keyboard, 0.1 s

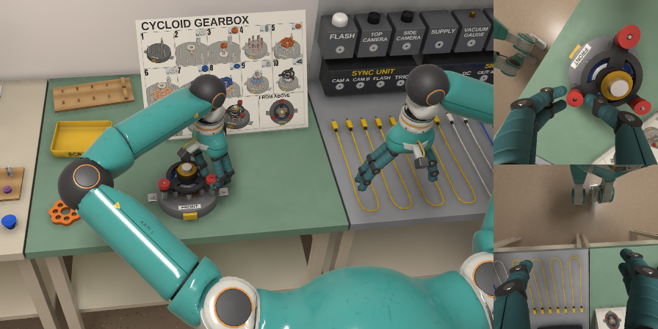R 332 875 815, 0 100 0, -99 0 -13, 126, tips 0 -75 146, 12 74 147, -12 74 147. L -42 988 911, 2 100 -2, -68 3 73, 26, tips 0 22 146, 12 -21 147, -12 -21 146. Base. Camera 1081, 3 72 69, 100 -4 0

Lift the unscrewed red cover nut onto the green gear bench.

L> e12
